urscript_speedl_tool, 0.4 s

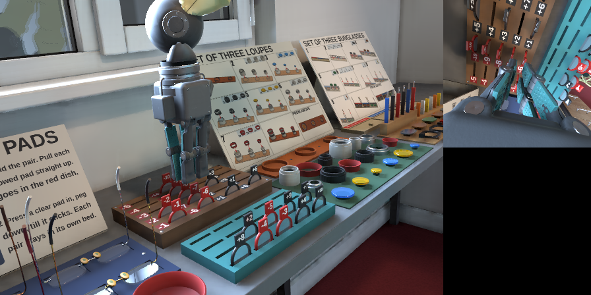R -71 221 612, 0 100 0, 70 0 -72, 13. Camera 294, -2 30 96, 100 8 0

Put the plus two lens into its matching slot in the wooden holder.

speedl(in_tool([-0.030, 0.175, -0.015, 0.00, 0.00, 0.00]), a=5)
rq_move(225)
